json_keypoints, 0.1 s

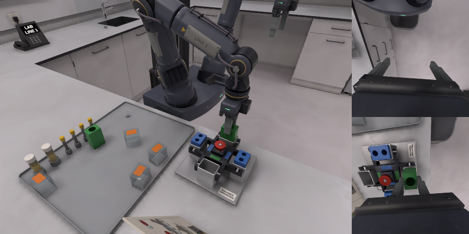R 399 -317 1027, 0 0 -100, -8 100 0, 34. L 356 125 1226, 0 0 -100, 0 100 0, 110. Base. Camera 584 -817 1471, -50 60 -62, 78 63 -2
{"right": {"points": [398.8, -316.9, 1146.5, 401.3, -344.0, 1026.6, 396.8, -290.1, 1026.5]}, "left": {"points": [356.0, 124.9, 1345.5, 355.8, 190.0, 1225.6, 355.7, 60.0, 1225.5]}, "base": [0.0, 0.0, 0.000]}

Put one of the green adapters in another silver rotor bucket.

{"right": {"points": [398.5, -316.8, 1125.7, 400.7, -340.5, 1005.8, 396.8, -293.3, 1005.7]}, "left": {"points": [355.9, 125.0, 1345.5, 355.7, 190.1, 1225.6, 355.7, 60.1, 1225.5]}, "base": [-0.1, -0.1, 0.000]}
